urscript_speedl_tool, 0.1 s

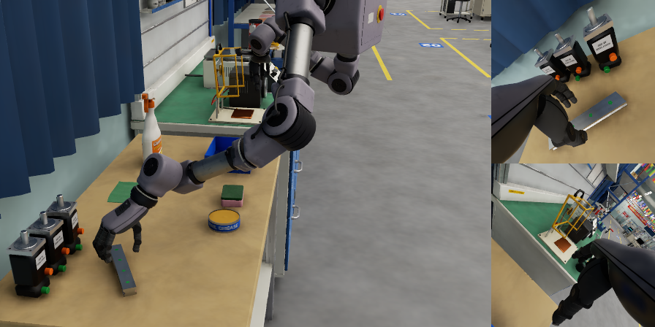R 45 503 2009, 5 100 7, -8 -7 99, 96, tips 15 -12 123, 26 105 124, 5 106 125, -16 106 122, -40 102 103. L -290 691 1117, 0 100 0, 93 0 38, 56, tips 15 -11 124, 24 -82 126, 5 -82 125, -14 -82 122, -35 -82 109. Base. Camera 750, 1 38 92, 100 -1 0

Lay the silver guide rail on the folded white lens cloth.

speedl(in_tool([0.000, 0.000, 0.000, 0.00, 0.00, 0.00]), a=5) # right
rq_move(0) # right
set_thumb([0.000, 0.000, 0.000]) # right
set_index([0.000, 0.000, 0.000]) # right
set_middle([0.000, 0.000, 0.000]) # right
set_ring([0.000, 0.000, 0.000]) # right
set_little([0.000, 0.000, 0.000]) # right
speedl(in_tool([-0.001, 0.001, 0.081, 0.00, 0.00, 0.00]), a=5) # left
rq_move(108) # left
set_thumb([0.000, 0.000, 0.000]) # left
set_index([0.000, 0.000, 0.000]) # left
set_middle([0.000, 0.000, 0.000]) # left
set_ring([0.000, 0.000, 0.000]) # left
set_little([0.000, 0.000, 0.000]) # left
set_base([0.000, 0.000, 0.00])
